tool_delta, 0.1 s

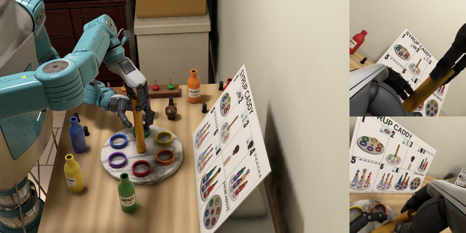R -137 818 1050, 0 100 0, 69 0 -72, 17, tips 17 31 124, 21 63 125, 4 63 125. L -140 893 1052, 27 5 -96, -96 0 -27, 36, tips 15 -21 124, 21 -72 125, 4 -72 125. Base. Camera 1026, -2 64 77, 100 4 0

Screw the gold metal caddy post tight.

R500500499500500500501t500499500i500501500m500501500 L500500500500500500501t500500500i500500500m500500500 B500500500
